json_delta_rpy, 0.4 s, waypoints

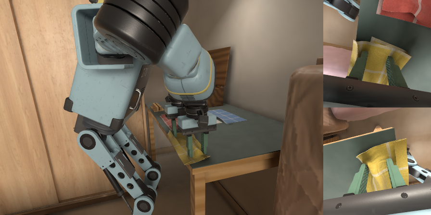R 312 -279 794, 1 0 -100, -94 -34 -1, 37. L 256 -124 794, 0 0 -100, 94 35 0, 37. Base. Camera 270 -787 1073, -12 96 -24, 99 11 -6

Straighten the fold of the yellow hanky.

{"right": {"position": {"x": -2.7, "y": -1.6, "z": 0.0}, "rotation": {"roll": -0.1, "pitch": 0.1, "yaw": 0.0}}, "left": {"position": {"x": -2.2, "y": -1.1, "z": 0.0}, "rotation": {"roll": 0.0, "pitch": 0.1, "yaw": -0.1}}, "base": {"forward": 0.0, "left": 0.1, "turn_left": 0.0}}
